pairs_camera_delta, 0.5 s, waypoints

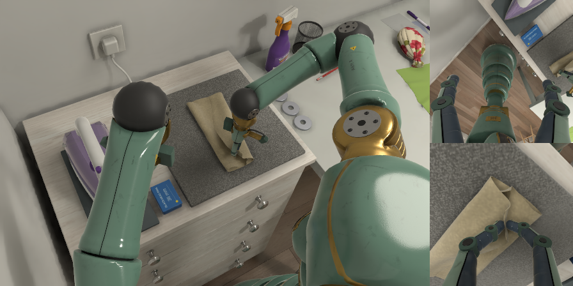R 54 15 961, -6 57 82, -39 74 -54, 0, tips 0 -1 96, 0 9 96. L -97 58 603, -6 57 82, 27 -78 56, 83, tips 0 50 96, 0 -49 97. Camera 1642, 6 -57 -82

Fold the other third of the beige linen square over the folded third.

R: position x=-3 y=+8 z=-2 rotation rx=+0.5 ry=-6.1 rz=-8.8 grip=+1 thumb thumb_x=+0 thumb_y=+14 thumb_z=-8 index index_x=+0 index_y=-21 index_z=-10 | L: position x=+0 y=+0 z=+0
